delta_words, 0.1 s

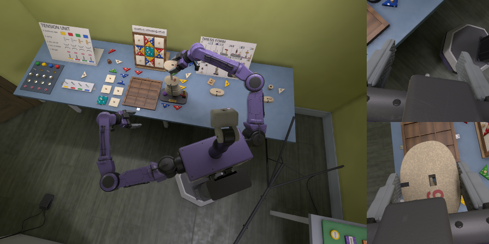R -72 926 729, -70 70 12, 18 1 98, 80. L -307 1083 439, 64 71 30, 42 0 -91, 89. Base. Camera 1331, -1 93 36, 100 1 0

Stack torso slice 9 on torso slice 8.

R left 14 down 6 away 2 tipaway 0 close 10 L right 0 B500500500
